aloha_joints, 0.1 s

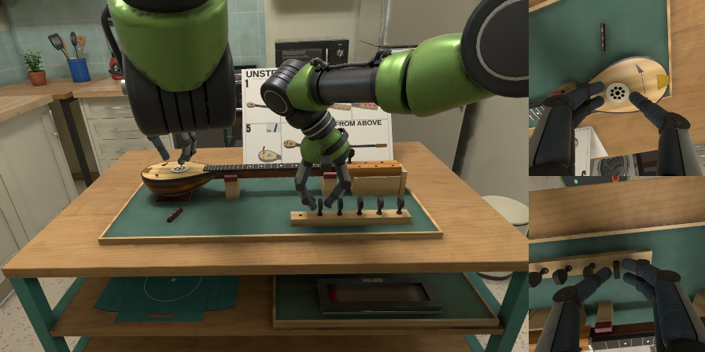R joints -43 29 53 -28 -107 -50, 486 89 944, 0 4 -100, -1 100 4, 14, tips 0 -16 146, 12 15 146, -12 16 147. L joints 14 20 77 -33 -74 -122, 599 411 1005, 0 0 -100, 35 94 0, 34, tips 0 26 145, 12 -25 146, -12 -25 147. Torso joints 829. Base. Camera -102 162 1289, 90 6 -44, 4 -100 -5
[0.244, 0.342, 1.339, -0.583, -1.287, -2.124, 0.27, 0.000, 0.026, 0.145, 0.012, -0.025, 0.146, -0.012, -0.025, 0.147, -0.745, 0.502, 0.919, -0.496, -1.859, -0.869, 0.11, 0.000, -0.016, 0.146, 0.012, 0.015, 0.146, -0.012, 0.016, 0.147, 0.829, 0.000, 0.000, 0.000]

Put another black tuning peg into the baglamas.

[0.245, 0.342, 1.339, -0.583, -1.287, -2.124, 0.27, 0.000, 0.026, 0.145, 0.012, -0.025, 0.146, -0.012, -0.025, 0.147, -0.746, 0.505, 0.909, -0.495, -1.853, -0.865, 0.11, 0.000, -0.015, 0.146, 0.012, 0.015, 0.146, -0.012, 0.016, 0.147, 0.829, 0.000, 0.000, 0.000]
